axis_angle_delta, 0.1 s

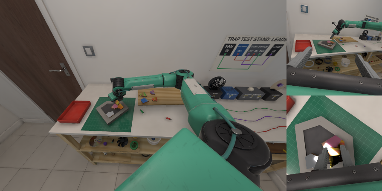R 656 -206 950, 44 5 -90, 12 -99 1, 31. L 364 392 1134, 43 -90 -7, -90 -43 2, 110. Base. Head -37 41. Camera 121 -51 1453, 60 -46 -66, -61 -79 0

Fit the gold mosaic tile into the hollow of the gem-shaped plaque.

right position: 1.3 5.4 -1.2; rotation: 0.66 -0.48 -0.57 1.7; gripper: 2.0
left position: 0.0 0.0 0.0; rotation: -0.25 -0.97 0.05 0.1
base: 0.0 0.0 0.0
